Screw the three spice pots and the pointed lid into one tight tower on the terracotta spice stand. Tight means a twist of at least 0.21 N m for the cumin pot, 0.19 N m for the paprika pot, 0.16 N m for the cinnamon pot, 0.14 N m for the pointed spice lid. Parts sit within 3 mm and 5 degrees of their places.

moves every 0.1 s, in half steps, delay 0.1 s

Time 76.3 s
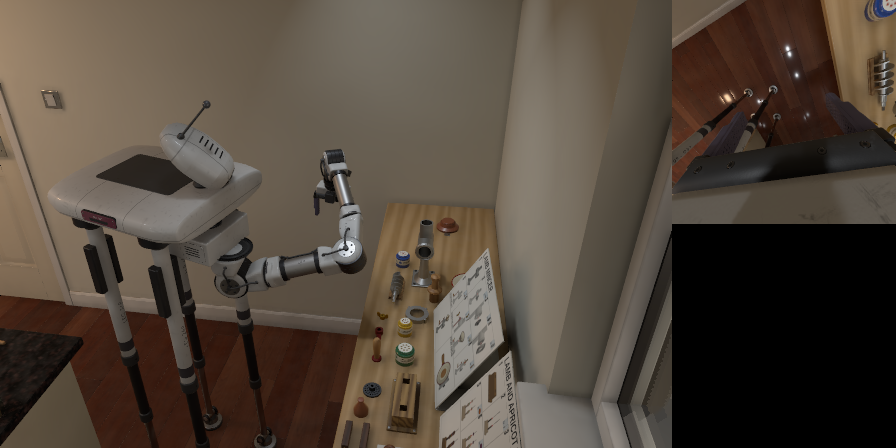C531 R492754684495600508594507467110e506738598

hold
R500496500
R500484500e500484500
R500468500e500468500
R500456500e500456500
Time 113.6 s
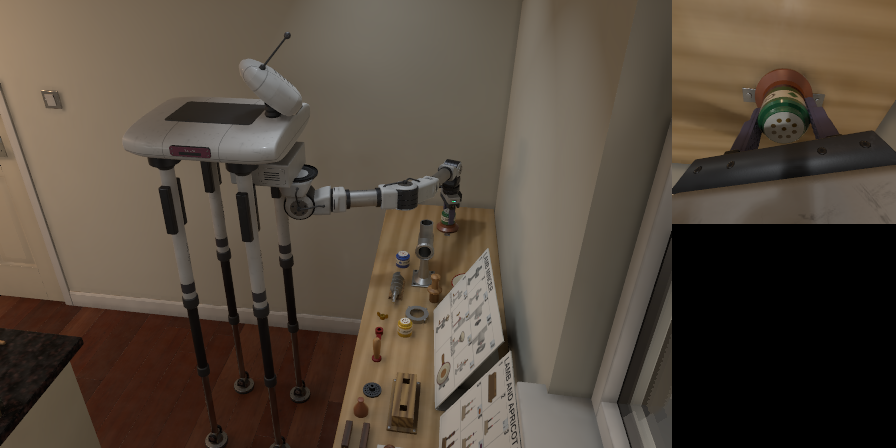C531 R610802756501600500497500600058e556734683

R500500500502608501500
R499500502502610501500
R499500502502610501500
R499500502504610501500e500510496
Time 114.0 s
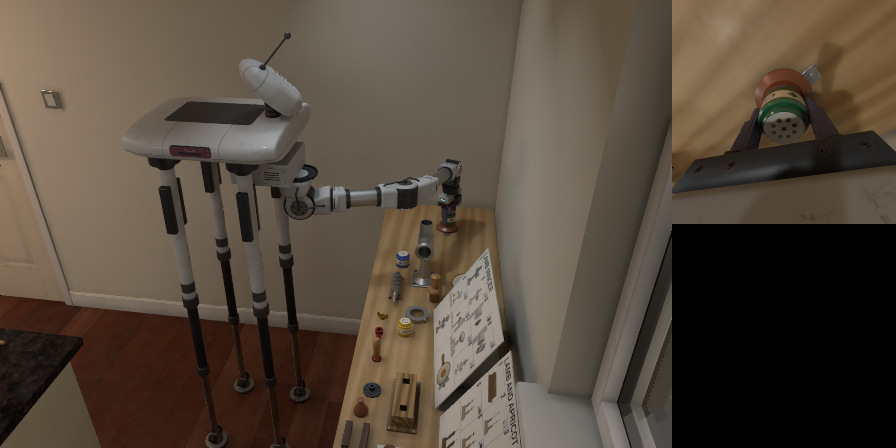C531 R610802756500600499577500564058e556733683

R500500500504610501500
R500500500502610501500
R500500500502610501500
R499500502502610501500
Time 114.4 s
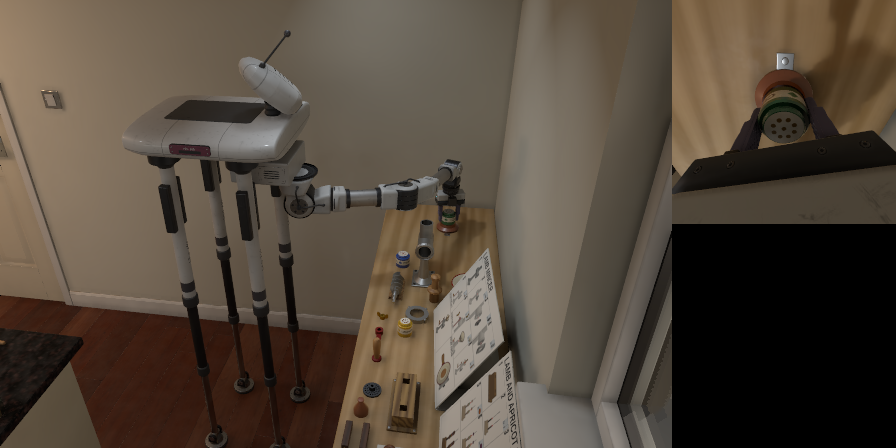C531 R610802756500600499599500488058e556734683

R500500500502610501500
R500500500502610501500
R500500500503610499500
R499500502503608499500
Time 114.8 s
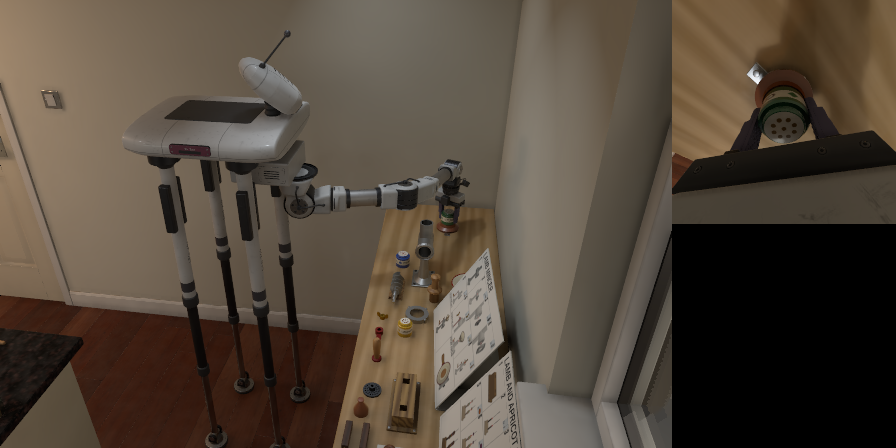C531 R609802756500600499559499419058e556734683

R499500502502608501500
R500500500502610501500
R500500500502610501500
R500500500502610501500
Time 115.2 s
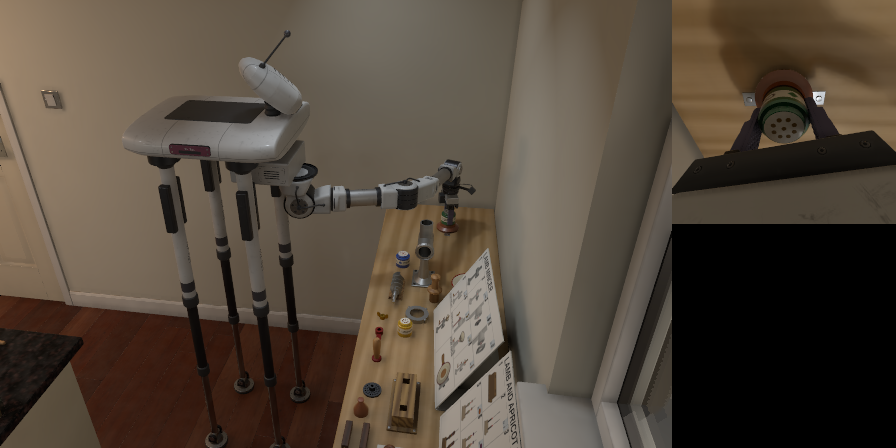C531 R609802756500600499482499402058e556733683

R500500500502610501500
R500500500502610501500
R500500500503610499500
R500500500503608499500
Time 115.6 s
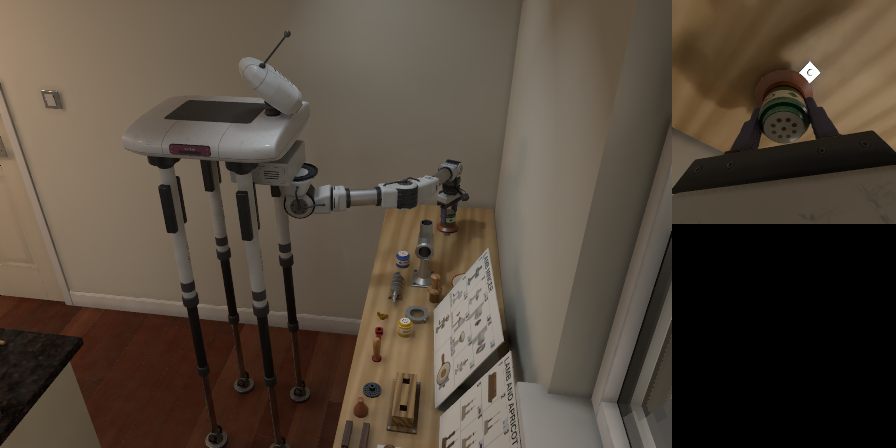C531 R609802756500600499422499437058e556733683

R500500500503596499500
R500500500503582499500
R500500500500564500500
R500500500500548500506
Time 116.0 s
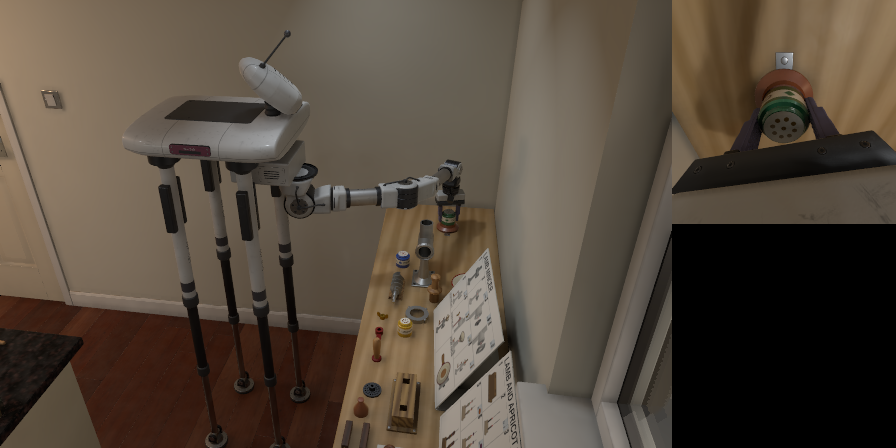C531 R610802756500600500400500506058e556733684

R500500500500528500505
R499500497500514500500
hold
hold
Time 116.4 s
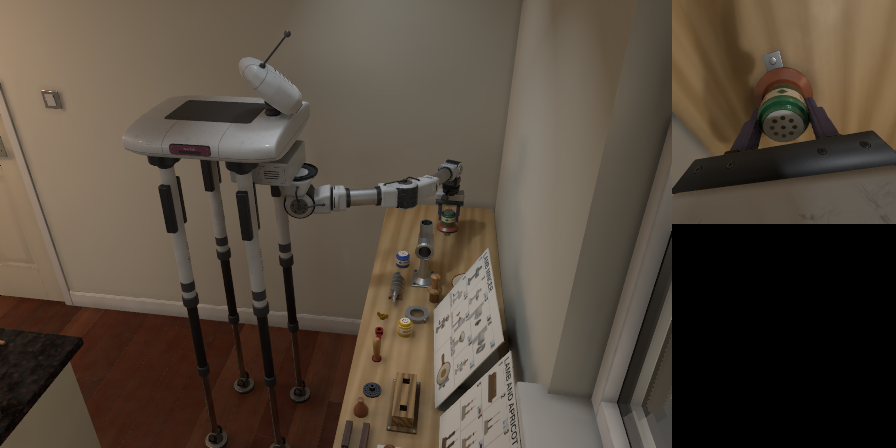C531 R610802756500600500402500522057e556733683

hold
hold
R500500500500500500500
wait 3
R501500498500500500517
hold
hold
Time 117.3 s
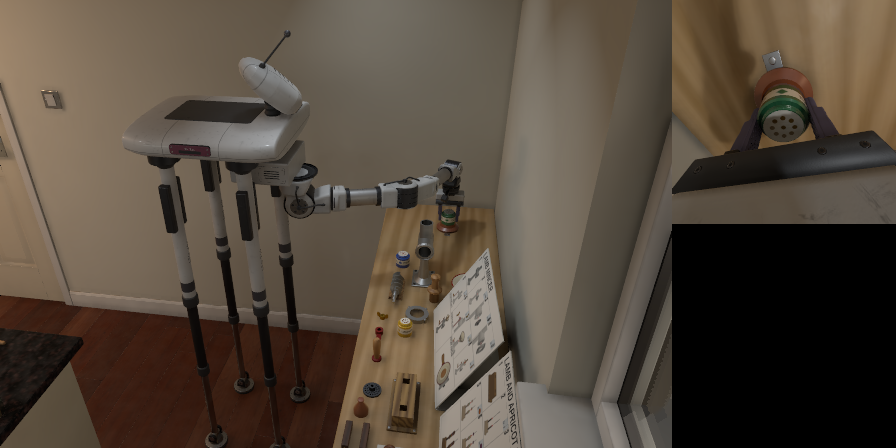C531 R610802756500600500402500522064e556733683

hold
hold
hold
R498496499500492500500
R498486499500474500500
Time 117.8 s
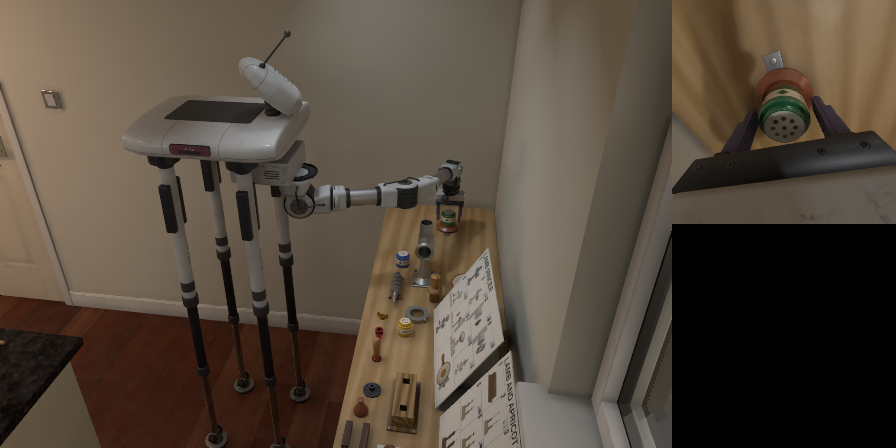C531 R610802756500600500402500522074e556733683

R499476497500450500500
R499466497498424499500
R497458497499410497500
R492452493501402496500
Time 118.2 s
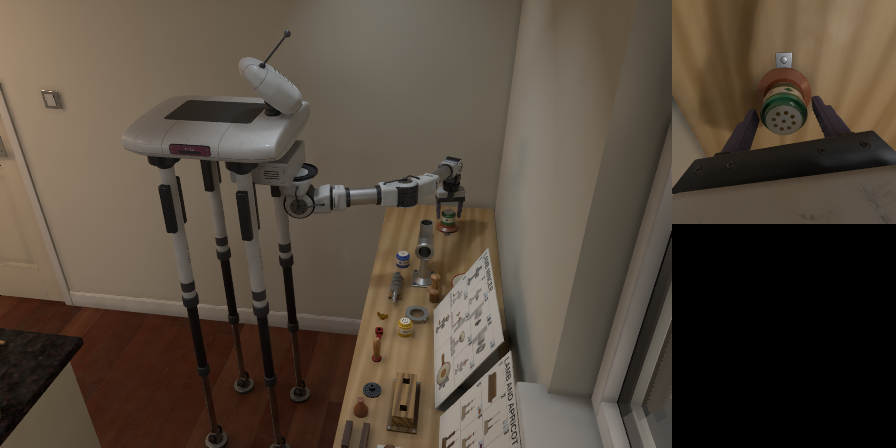C531 R609798756500600500401500487074e556730682

R482454480501414492504
R462468461502444484500
R445478443503472475506
R431488429503486471500
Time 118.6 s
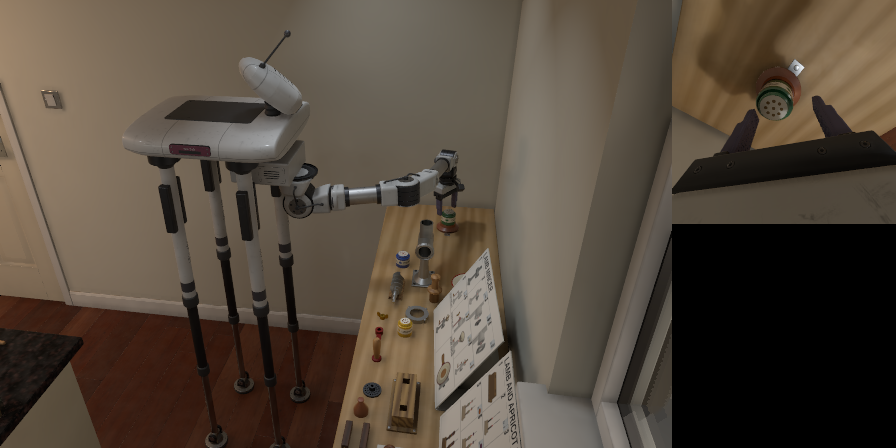C531 R604788750509600503427508432080e555723664

R422492421500490468500
R418496415493492465500
R417498413486494464503e466460419
R417500413479494466500e469458442
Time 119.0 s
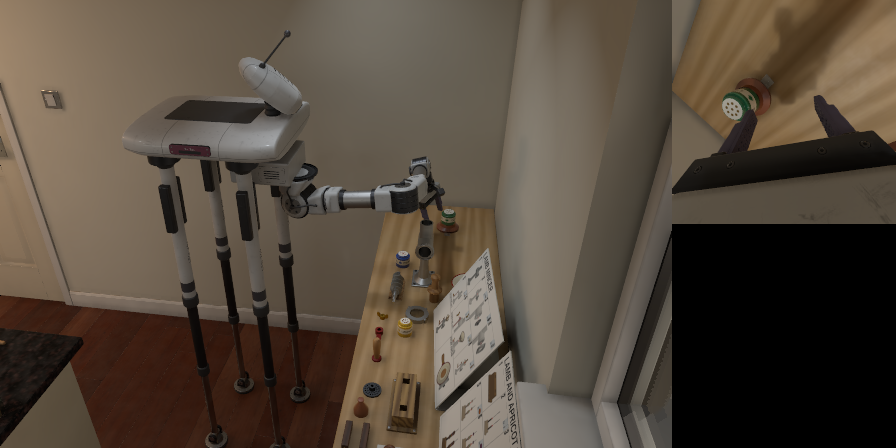C531 R589787735530595503436523427080e550716646

R417500411473496470500e473450465
R418498409468498472500e481458488
R418496409463500474500e493486495
R422498415461502480500e504494512
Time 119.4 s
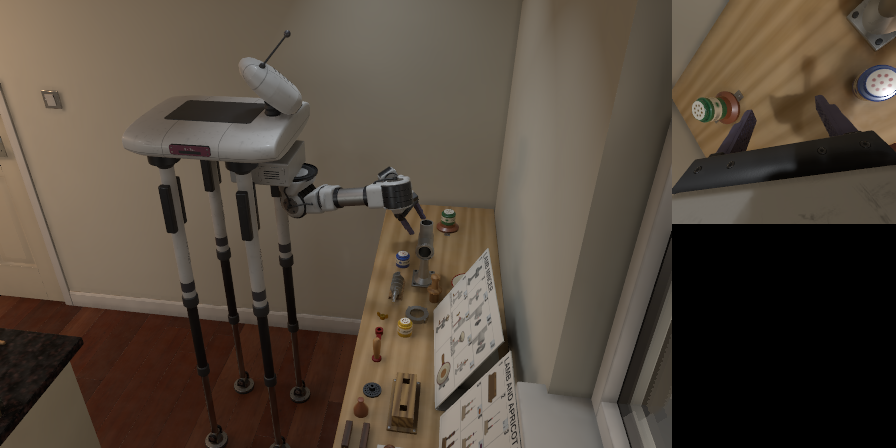C531 R569786713554583485445521419083e544707636

R430500422461504484504
R444504435465506490500
R457512446471506493500e516488541
R476518462480504496497e512490535
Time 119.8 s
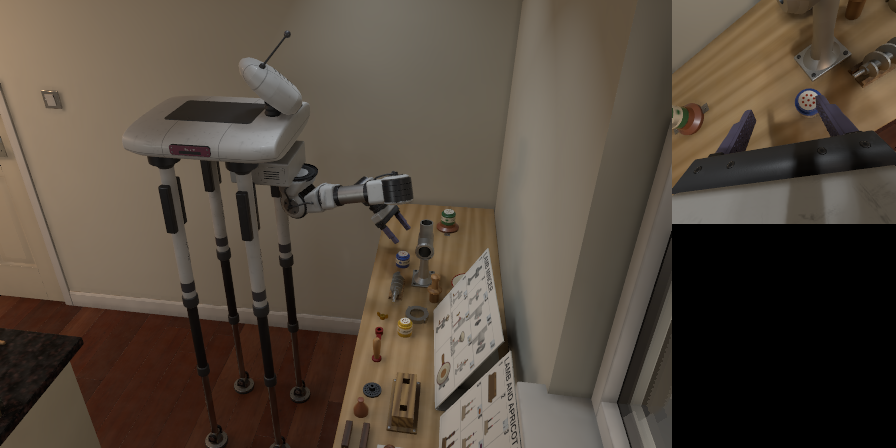C531 R555786697562570464446505416087e546704642

R493520480e507500520
R501516492
hold
hold
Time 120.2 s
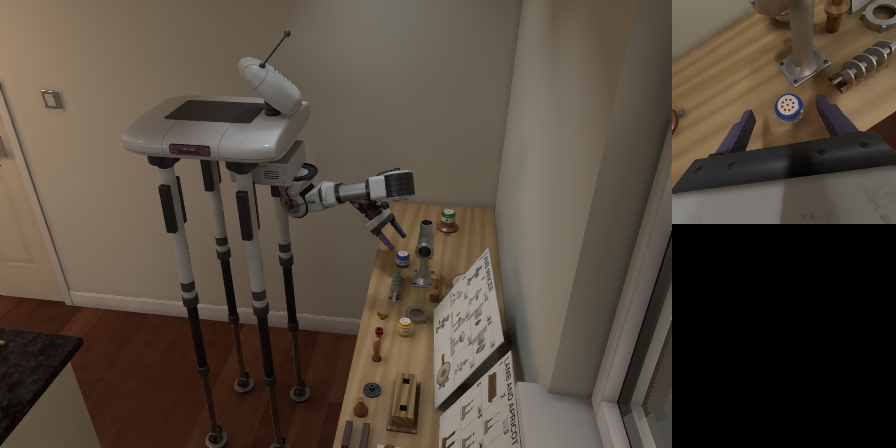C531 R554790693562567459445501417084e547704644

hold
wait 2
R507520492498502499500
R516540487
R519554484
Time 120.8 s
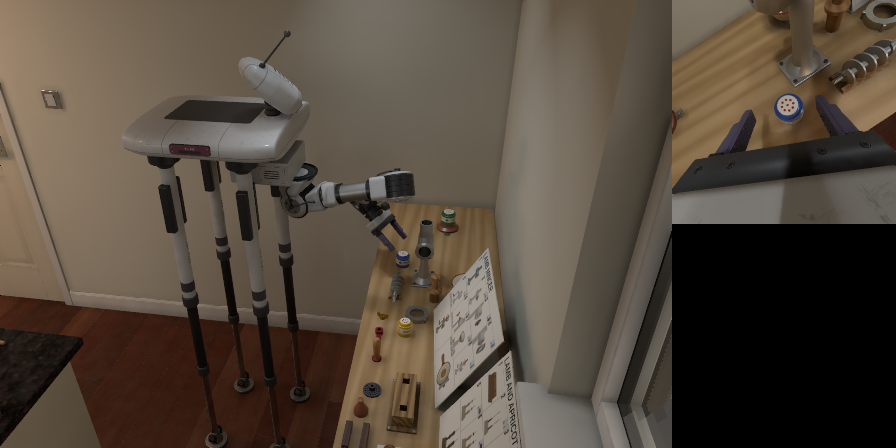C531 R555793692562567458444500417084e548707645

R519558484
R518552488
R515542491
R509530493
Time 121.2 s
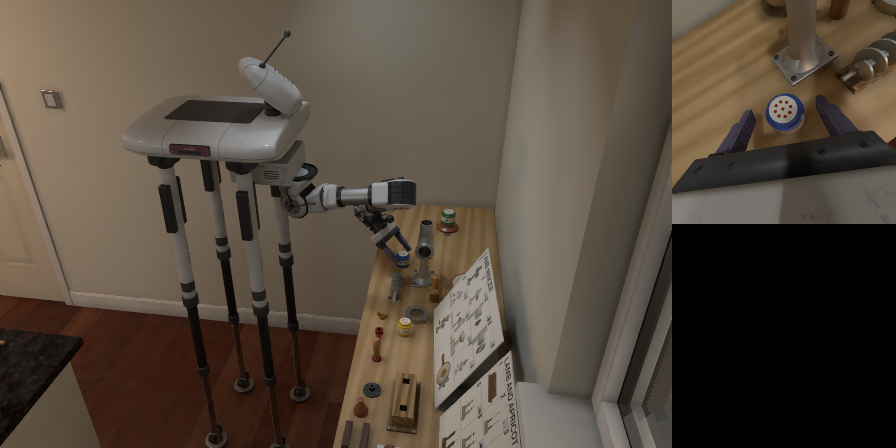C531 R558803689562566458444500417084e549713644

R507520494
R503510497
hold
hold
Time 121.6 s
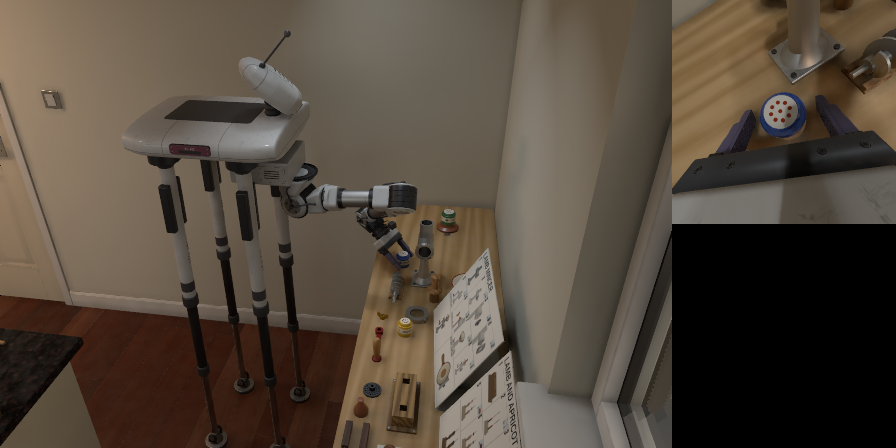C531 R560808688562566458444500417084e549716643

R500500500500500500460
R500500500500500500460
R500500500500500500460
R500500500500500500460
R500500500500500500460
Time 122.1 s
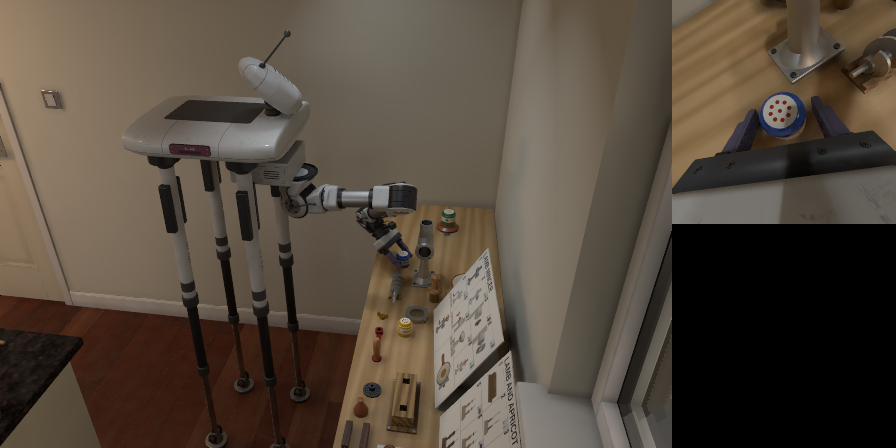C531 R560808688562566458444500417059e549716643

R500500500500500500460
R500500500500500500490
R500500500500500500490
R500500500500500500490
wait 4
R507476509500496500500
R517454522499490502500e491452501
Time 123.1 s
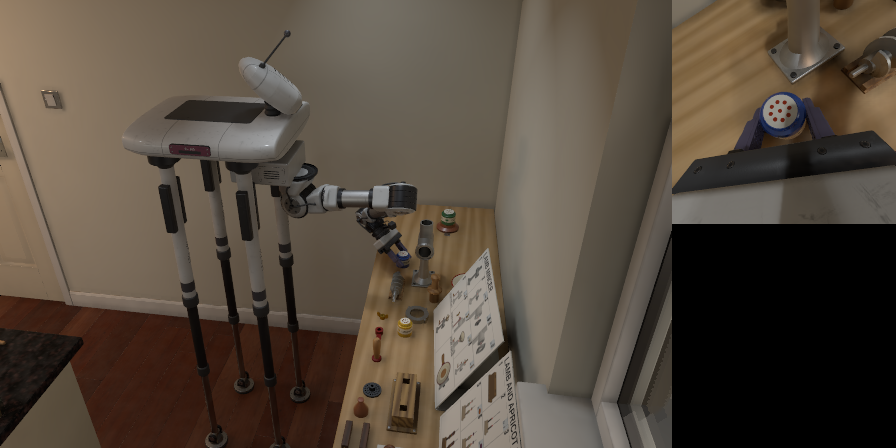C531 R560808688562566458444500417051e549716643

R539448548499478502500e491450507
R560454576500466500500e494480498
R575464593501458498500e499490504
R580470597501454498500
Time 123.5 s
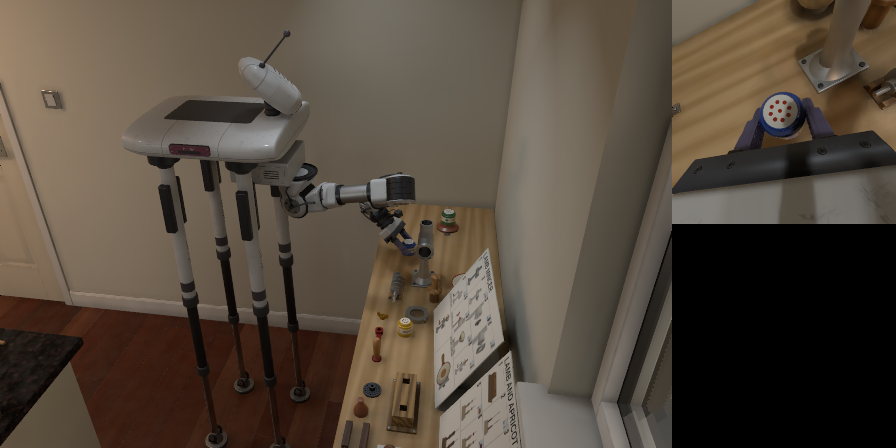C531 R570797701568567470461499408051e548708644

R580472601501452498500
R579472605501452498500e501480520
R577472602501452498500e502492512
R577472602502452501500e504514500
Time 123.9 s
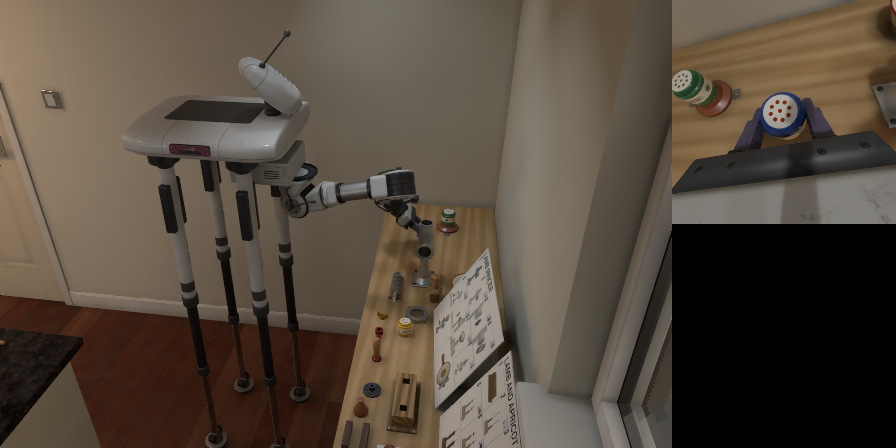C531 R585792719574567492489499401051e548704648

R576472602502452501500
R574474599501454498500
R567478591501456498500e506500522
R559482580503462499500e506498524
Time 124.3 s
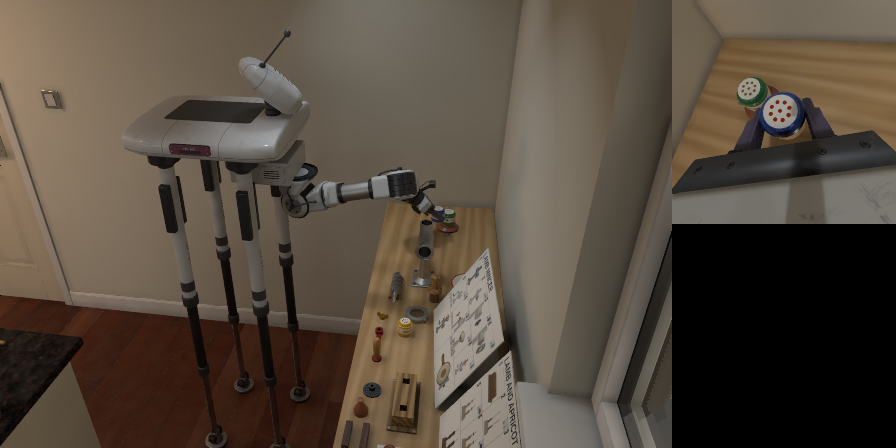C531 R601787741572567517524499403051e549706650

R547490564503470499500
R537502552500476500500
R522516530500484500500
R508520512
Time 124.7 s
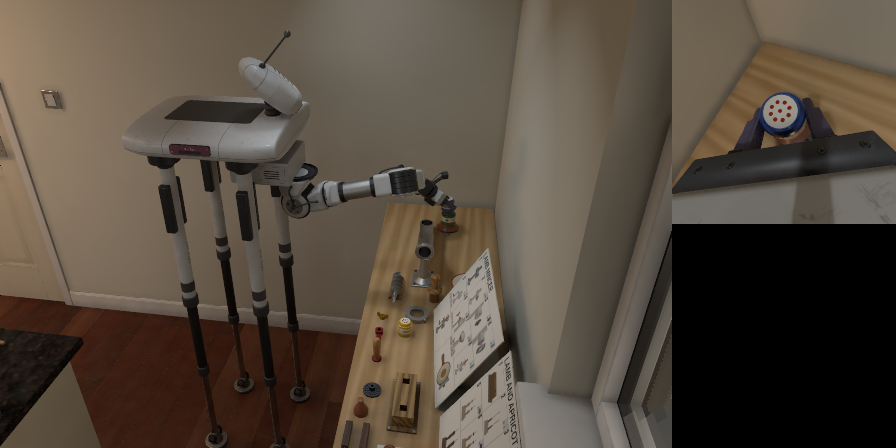C531 R612785756566567534545500411051e551707656

R502514501
hold
hold
hold
R500502500
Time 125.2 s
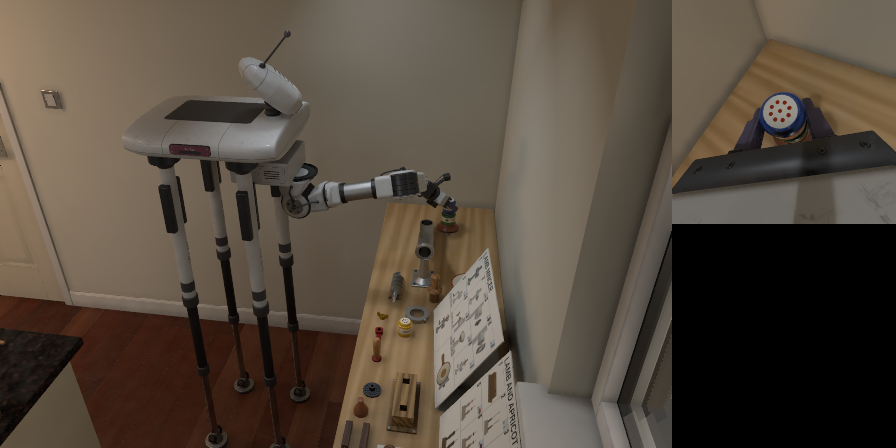C531 R613787757565567536548500412051e552710657

R498504499
R498506499
R498508499
R500508500
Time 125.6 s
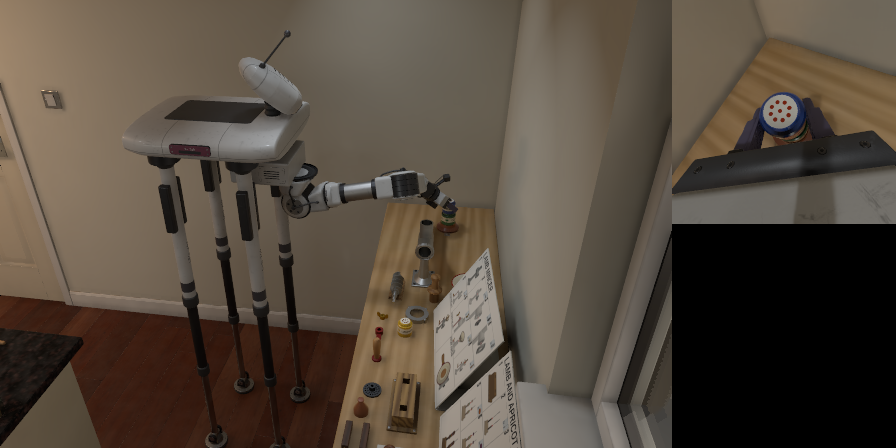C531 R613789757565567535548500412052e552711657

R497508503
R500500500
R499500502
hold
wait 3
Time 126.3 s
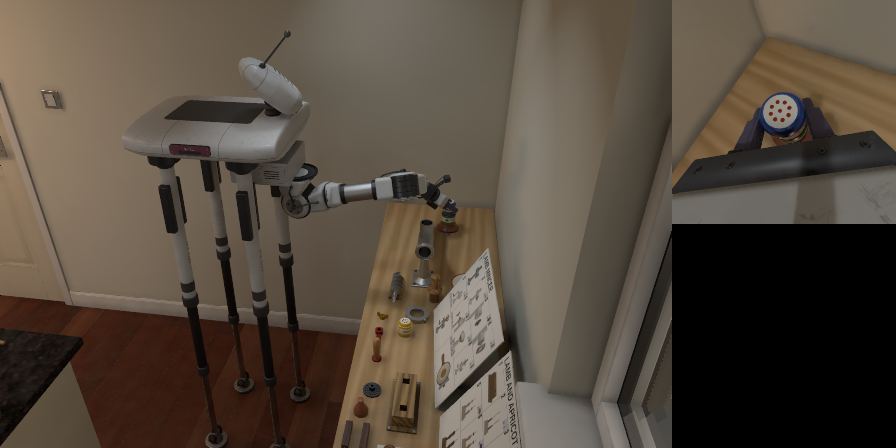C531 R613789757565567536548500412051e552711657

R499500502500498500516
R497500503
hold
hold
hold
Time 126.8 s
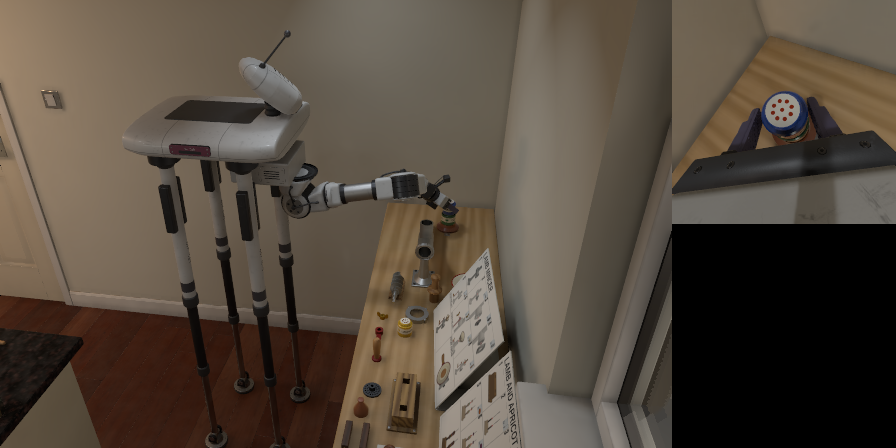C531 R612789758565567536549500413067e552711657

hold
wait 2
R501502498494500510500
R499502497487500523500
R498500499480502533500e497464540
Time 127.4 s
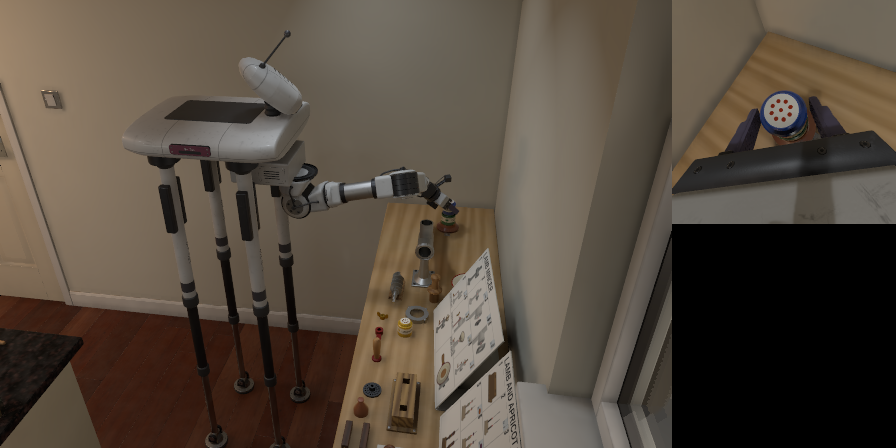C531 R613789757561571534549500413067e552710658

R496500499475502540500e506500535
R494502498474500543500
R493506497474498548500
R492504499472496547500
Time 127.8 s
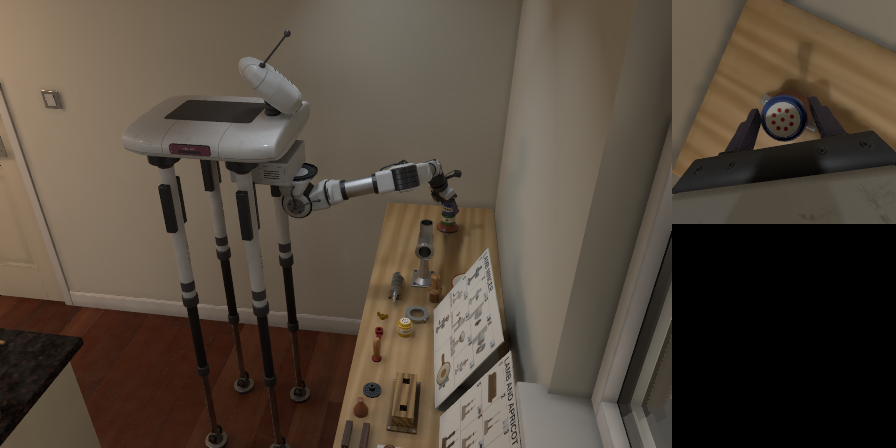C531 R612789757537591519548499412067e553708665

R492504499472486543500
R492502499475456529500
R494502498480426518500
R499500497484408507500
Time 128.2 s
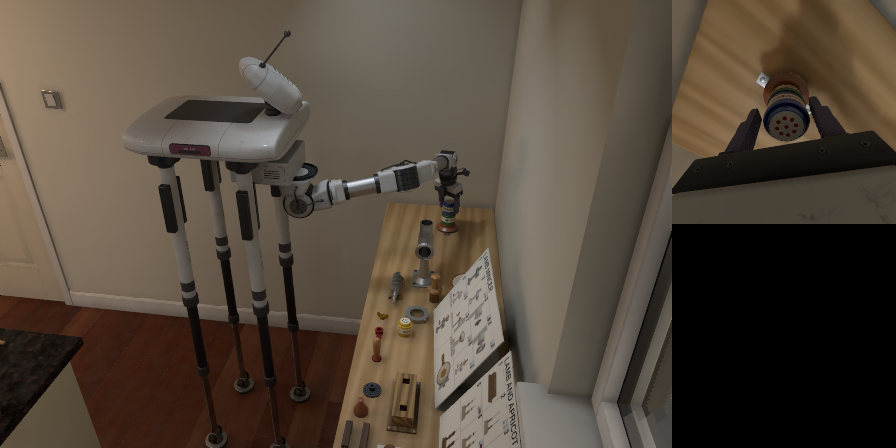C531 R610790757508600505573498432067e555716680

R501500498489398500500
R500500500493394497500
R500500500493396497500
R500500500492396499500
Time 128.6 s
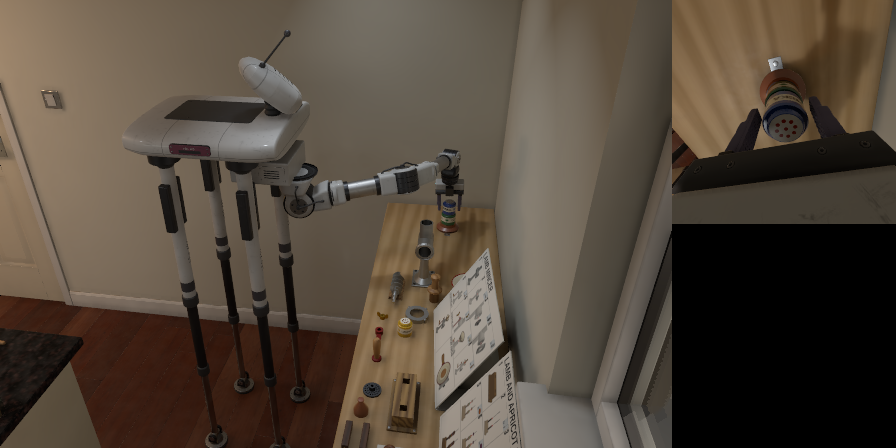C531 R610790756505600502600495501067e555718681

R500500500494394500500
R500502500496394500500
R501500498496396500500
R500500500496396500500
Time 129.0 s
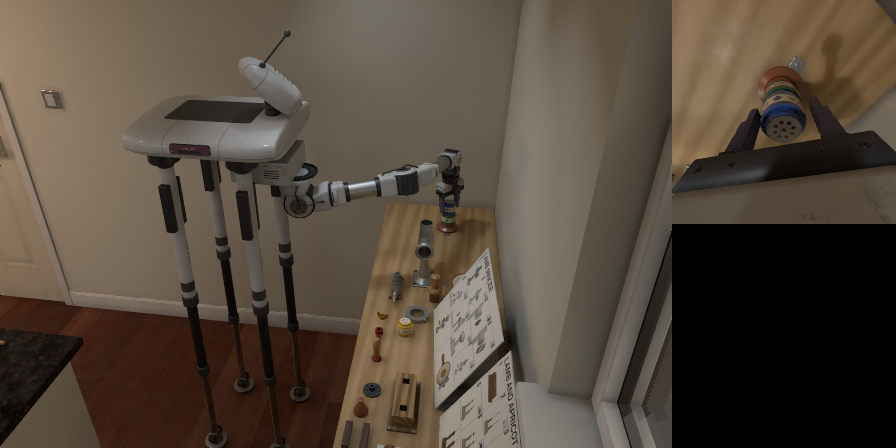C531 R610790756503600502570497571067e555721682

R498500499496396500500
R498500499496394500500
R500500500496396500500
R500500500497400501500
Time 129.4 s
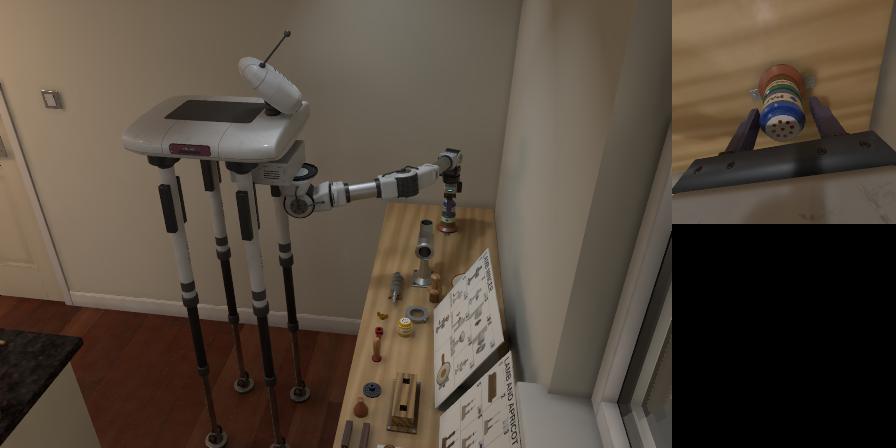C531 R610790756501600500500500600067e555723683

R500500500497404501500
R500500500497416501500
R498500499499432502500
R498500499499460502500
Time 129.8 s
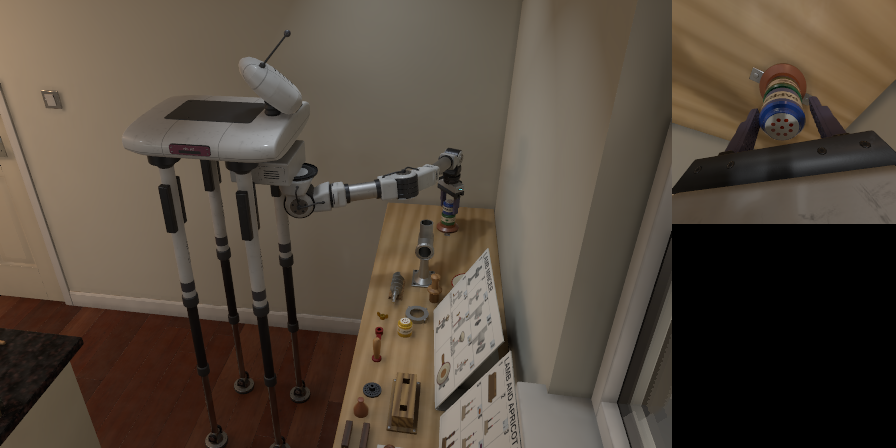C531 R610790756500600500446500584067e555724683

R500500500500486500500
hold
hold
R501500498
R501500496500500500480
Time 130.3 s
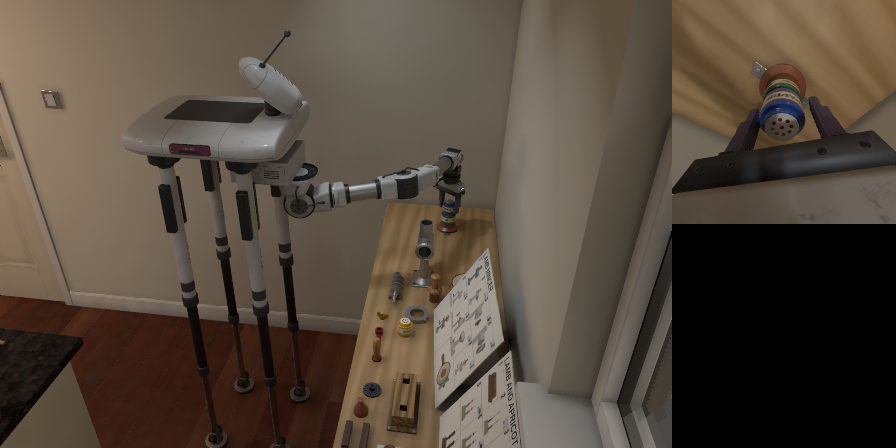C531 R609790756500600500437500577067e555724683

R501500496
hold
hold
hold
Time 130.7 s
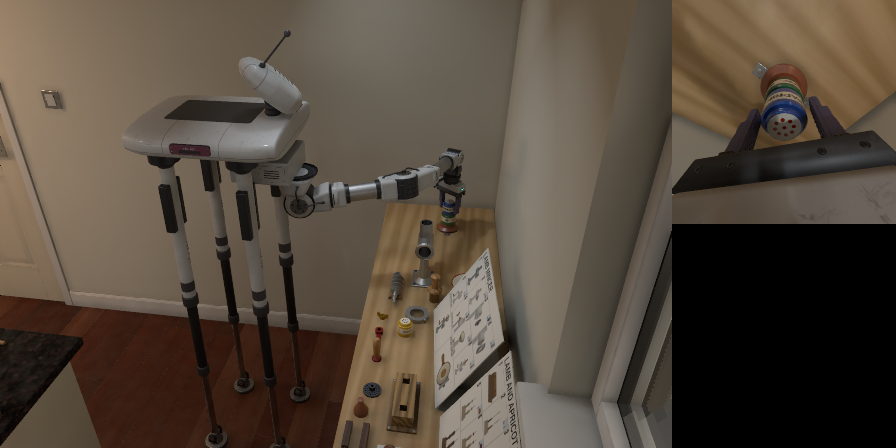C531 R610790756500600500437500577057e555724683

hold
R500500500500508500500
R500500500500544500500
R500500500500586500500
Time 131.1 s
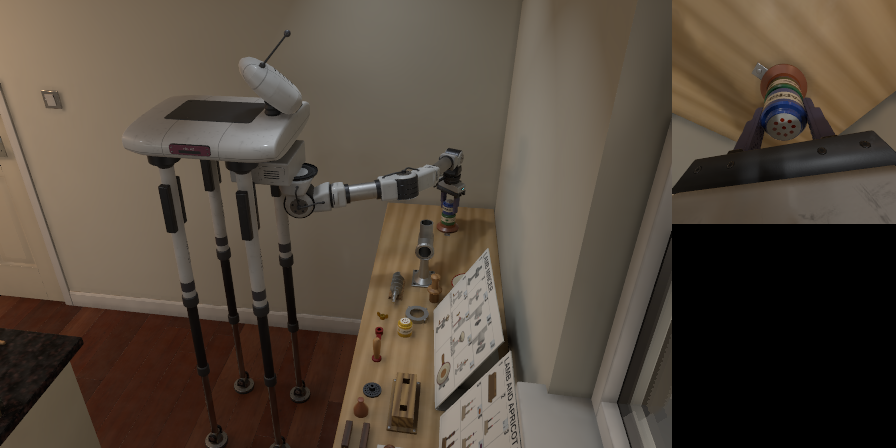C531 R610790756500600500438500579052e555724683

R500502500500606500500
R500502500500608500500
R500502500500610500500
R500502500500610500500
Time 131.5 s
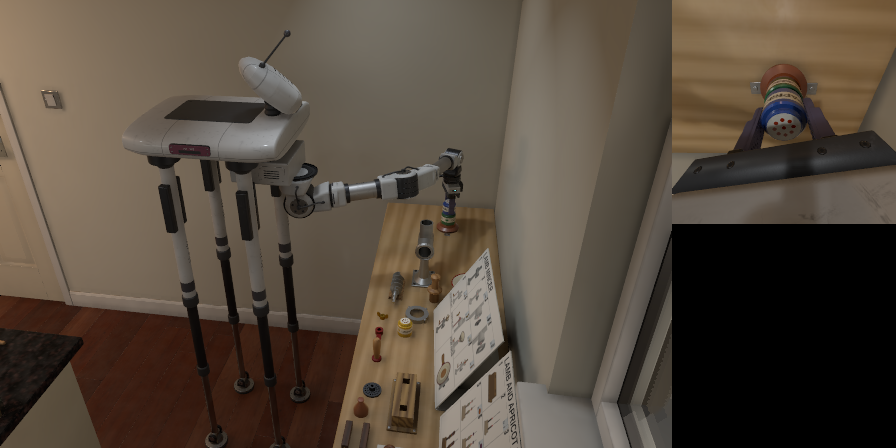C531 R610790756500600500514500599052e555723683

R500502500500610500500
R500502500500610500500
R500502500500610500500e499490504
R500502500502610501500
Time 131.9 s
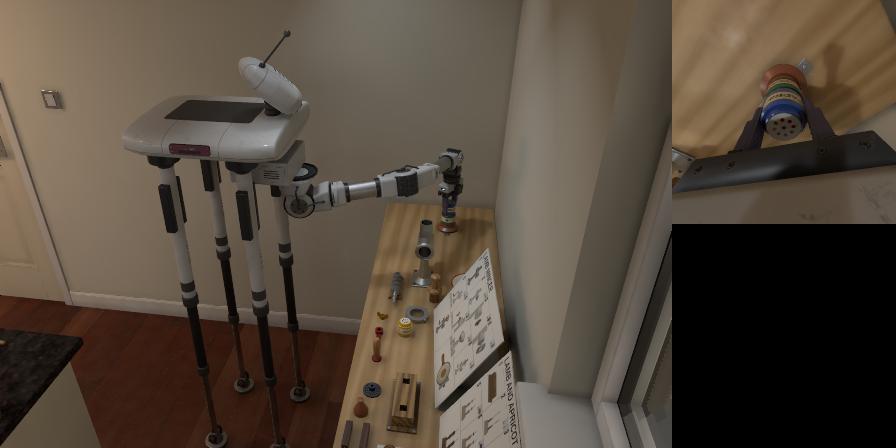C531 R610790756500600499582500557052e555721684

R500502500502610501500
R500502500500610500500
R500502500500610500500
R500502500500610500500
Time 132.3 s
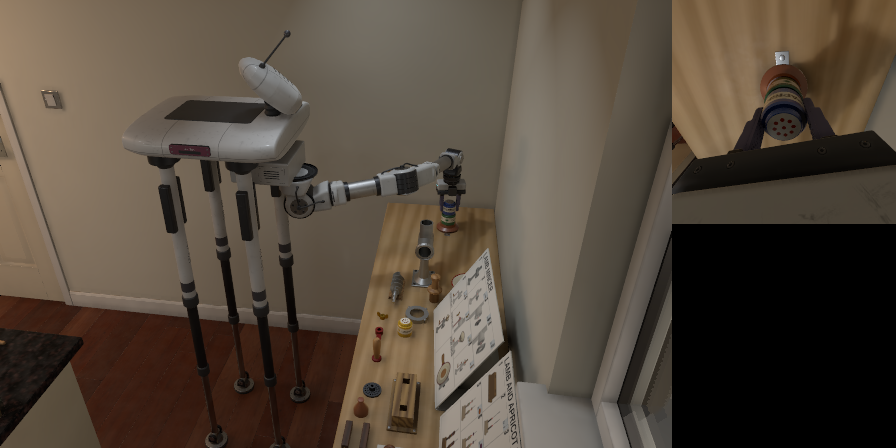C531 R610790756500600499599500490052e555720684

R500502500500610500500
R500502500500610500500e498486506
R502502501500610500500
R502502501500610500500
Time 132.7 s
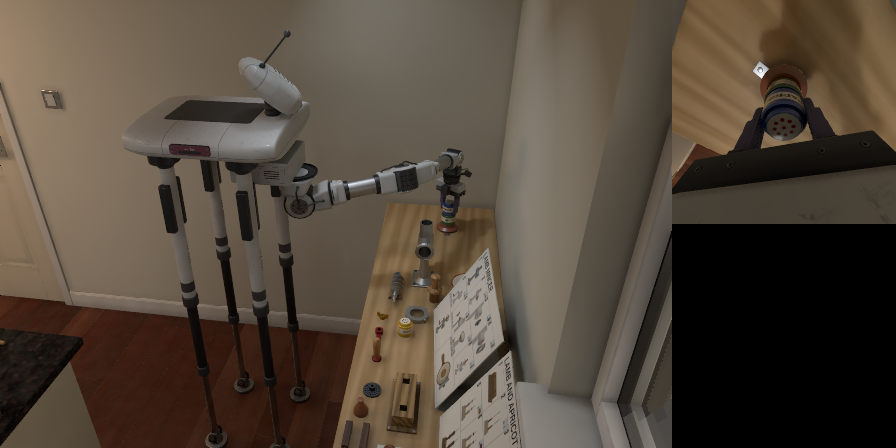C531 R610790756500600499552499415052e554717685

R500502500500608500500
R500502500500608500500
R500502500500610500500
R500502500500610500500
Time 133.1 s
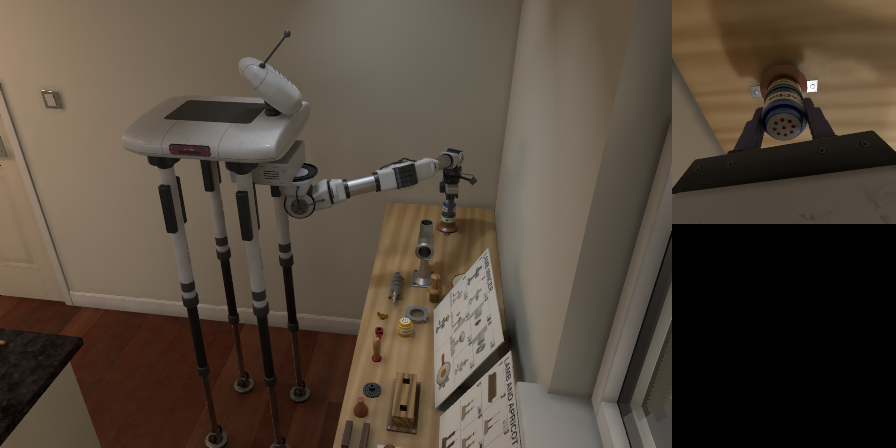C531 R610790756500600499474499403052e554715686

R500502500500610500500
R500502500500610500500
R500502500500610500500
R500502500500610500500
